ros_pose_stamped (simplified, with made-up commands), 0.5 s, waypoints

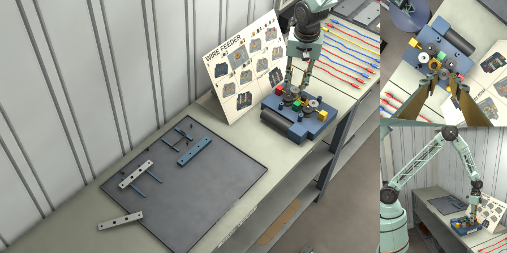R 704 -242 893, 0 0 -100, 87 49 0, 38. Base. Camera 122 929 2099, 46 -46 -76, -73 -69 -3
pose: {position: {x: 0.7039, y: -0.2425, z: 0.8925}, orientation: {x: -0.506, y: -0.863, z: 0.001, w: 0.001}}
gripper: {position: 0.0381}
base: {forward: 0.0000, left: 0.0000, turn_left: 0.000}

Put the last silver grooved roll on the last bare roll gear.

pose: {position: {x: 0.7041, y: -0.2425, z: 0.8806}, orientation: {x: -0.506, y: -0.863, z: 0.002, w: 0.003}}
gripper: {position: 0.0001}
base: {forward: -0.0005, left: 0.0000, turn_left: 0.000}
